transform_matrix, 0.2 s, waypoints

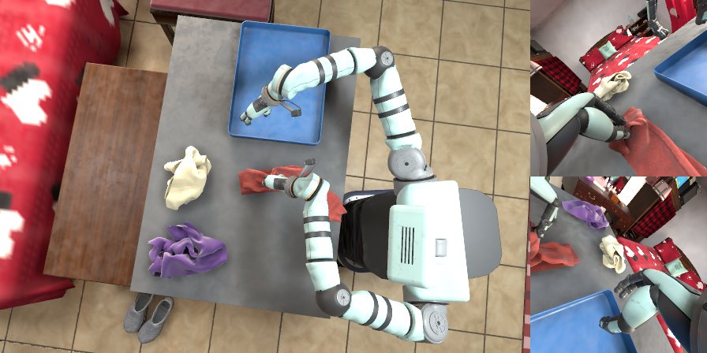R 592 -398 942, 0 -1 -100, 94 34 -1, 45, tips 13 11 104, 18 68 105, 4 68 105. L 554 -208 890, 9 -19 -98, -99 7 -11, 0, tips 11 -30 106, 18 -43 106, 2 -41 106. Base. Camera 578 -80 2034, 0 -12 -99, -100 4 0
right matrix: -0.338 0.941 -0.004 0.592 0.941 0.338 -0.006 -0.398 -0.004 -0.006 -1.000 0.942; gripper: 0.045; thumb: 0.013 0.011 0.104; index: 0.018 0.068 0.105; middle: 0.004 0.068 0.105
left matrix: -0.087 -0.992 0.093 0.554 -0.980 0.069 -0.188 -0.208 0.180 -0.107 -0.978 0.890; gripper: 0.000; thumb: 0.011 -0.030 0.106; index: 0.018 -0.043 0.106; middle: 0.002 -0.041 0.106
base: 0.000 0.000 0.000

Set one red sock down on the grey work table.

right matrix: -0.335 0.942 -0.006 0.592 0.942 0.335 -0.006 -0.399 -0.003 -0.008 -1.000 0.943; thumb: 0.013 0.010 0.105
left matrix: -0.063 -0.993 0.104 0.574 -0.979 0.041 -0.201 -0.209 0.196 -0.115 -0.974 0.880; thumb: 0.016 -0.063 0.090; index: 0.015 -0.022 0.095; middle: 0.004 -0.031 0.100
